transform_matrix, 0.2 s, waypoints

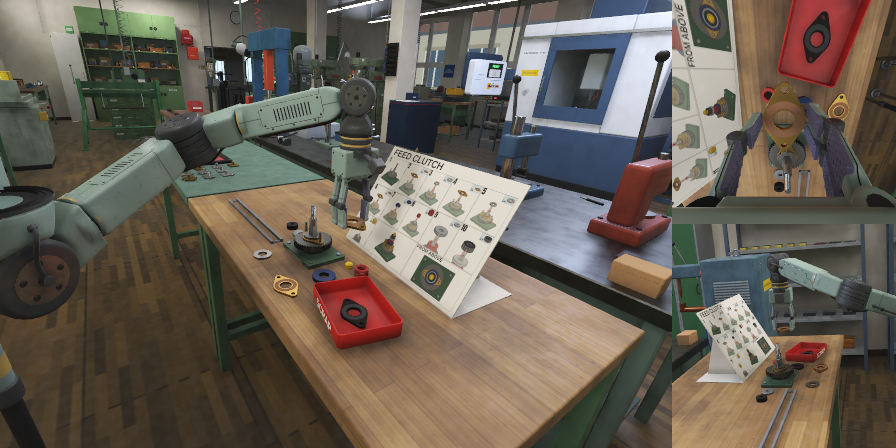R 788 16 1025, 1 0 -100, -100 -6 -1, 55. Base. Camera 406 -575 1304, 46 80 -39, 87 -49 4
matrix: 0.061 -0.998 0.006 0.788 -0.998 -0.061 -0.005 0.016 0.005 -0.006 -1.000 1.025; gripper: 0.055
base: 0.000 0.000 0.000

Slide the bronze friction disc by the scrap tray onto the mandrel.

matrix: 0.061 -0.998 0.004 0.783 -0.998 -0.061 0.000 0.072 0.000 -0.004 -1.000 1.035; gripper: 0.049
